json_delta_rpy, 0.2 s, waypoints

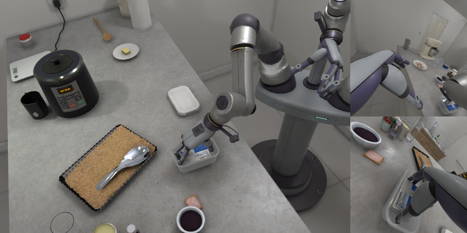R 635 -295 42, -7 -8 -99, 71 -71 0, 105, tips 15 -8 136, 28 114 138, 6 113 138, -11 28 72. L 375 -18 266, 68 -47 -57, -62 -78 -9, 106, tips 17 12 136, 28 -115 137, 6 -116 138, -18 -116 134. Camera 1157 -7 930, -55 -37 -75, -46 88 -10

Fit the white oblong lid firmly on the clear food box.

{"right": {"position": {"x": 0.0, "y": 0.0, "z": 23.0}, "thumb": {"thumb_x": 0.1, "thumb_y": 0.2, "thumb_z": 0.0}, "index": {"index_x": -0.1, "index_y": -0.2, "index_z": 0.2}, "middle": {"middle_x": 0.0, "middle_y": -0.5, "middle_z": 0.0}, "ring": {"ring_x": 0.0, "ring_y": 0.0, "ring_z": 0.2}}, "left": {"position": {"x": 0.0, "y": 0.1, "z": 0.0}}}
